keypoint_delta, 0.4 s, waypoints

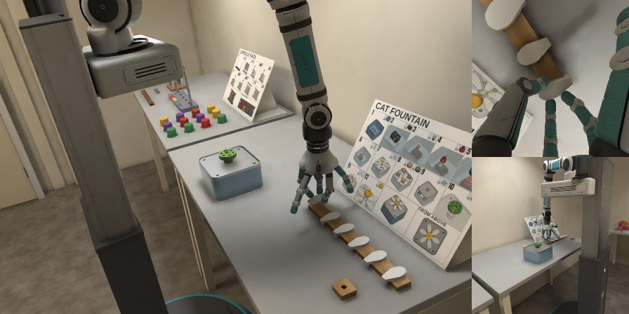R 157 627 933, 0 100 0, -43 0 90, 30, tips 0 -19 151, 112 -36 130, 15 21 148, -13 19 148, -86 -28 147. Base. Camera 686, -6 45 89, 99 14 0

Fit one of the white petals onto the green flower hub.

R464431526481500509520500489t500504499i500500500m500499499r502494497l500500500 B500500500
